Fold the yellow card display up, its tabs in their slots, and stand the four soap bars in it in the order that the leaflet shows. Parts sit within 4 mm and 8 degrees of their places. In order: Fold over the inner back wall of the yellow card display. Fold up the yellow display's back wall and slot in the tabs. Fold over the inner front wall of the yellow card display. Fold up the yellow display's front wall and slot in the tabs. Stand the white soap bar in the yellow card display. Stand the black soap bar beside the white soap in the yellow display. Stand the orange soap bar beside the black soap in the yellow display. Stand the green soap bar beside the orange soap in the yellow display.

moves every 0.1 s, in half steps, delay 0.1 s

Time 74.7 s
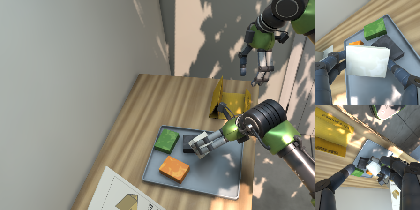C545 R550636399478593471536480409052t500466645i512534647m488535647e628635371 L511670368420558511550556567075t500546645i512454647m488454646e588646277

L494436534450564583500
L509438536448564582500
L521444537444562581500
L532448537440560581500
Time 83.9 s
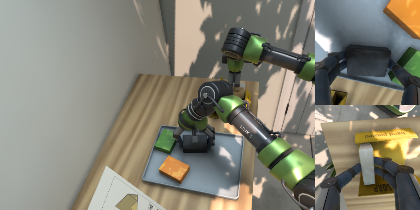C545 R546677435498600497475496403019t500482644i512518646m488518646e619627379 L504687380500600500400500508077t500548646i512453647m488453646e569639307

Rt500504499i500496499m500496499 L503474499502500501500t500479497i500515499m500516499
R503496499t500499500i500501500m500501500 L503452499504502502500t500478497i500518498m500518498
R503476499t500498500i500502500m500502500 L504436500512502503500m500519499
R503452497t500497500i500503500m500503500 L507430499522502505500
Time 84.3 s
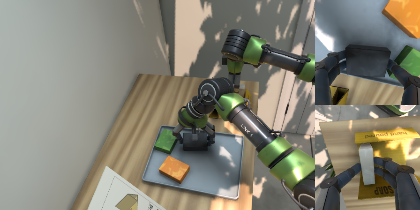C545 R546678435498600497475496403022t500480645i512520646m488520647e619628379 L504682381500600501400500509075t500546645i512453647m488453646e569639307

R502422496t500496500i500504500m500504500 L509436499533504505500
R499406491497498501500t500496500i500504500m500504500 L513444501541506506500
R492400477491494507500t500488500i500512500m500512500 L516452503545506506500
R483406458484490513500 L519454506547506507500
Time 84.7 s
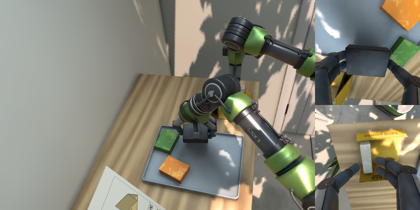C545 R546666434498600496475496403031t500476645i512524646m488524647e618627379 L505673381497598519401495510075t500546645i512453646m488453647e571641301

R475414440476486520500t500491500 L522456509549506508500
R470422427470482524500i500504500 L526458511549506508500
R469426420467480527500 L531460513549506508500
R466426416467480527500 L536462517549508508500
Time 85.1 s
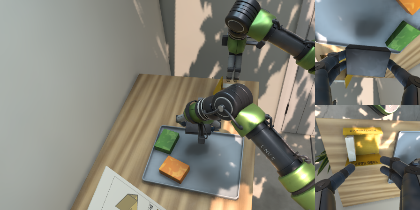C545 R541652425487598483484481403051t500466645i512533646m488534647e617626380 L508666384495589544401488512075t500546645i512453646m488453647e577644291

R466428416466480529500 L540462519549508508500
R466430421469480528500 L541464522549506508500
R473442435473484523500 L545466523549506508500
R480454450480488517500 L550468525547506507500
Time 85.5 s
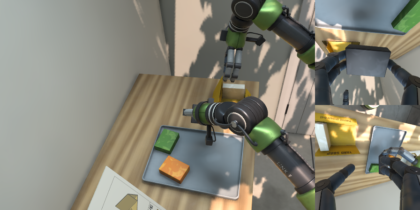C545 R535641411475590464499463407051t500465645i512534646m488534647e616625380 L514660387493574567402481511075t500546645i512453646m488453647e584646282

R488472471486492512500 L553470529549506508500
R495484485 L554472531546506509500
L549476529541506506500
L540482523531506504500
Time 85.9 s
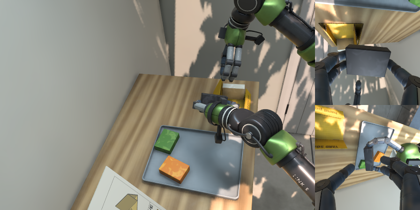C545 R533636406472586457506456410051t500465645i512534646m488534647e616625380 L522655393493554584404474508075t500546645i512453646m488453647e590646274

L527488513
L515492506510502502500
hold
hold
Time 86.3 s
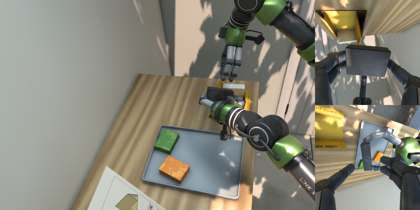C545 R533636406472585456506456410051t500465645i512534646m488534647e616625380 L526652395494544589404472507075t500546645i512453646m488453647e591646271

hold
hold
R499510493
R494522489
R489542480501500498500
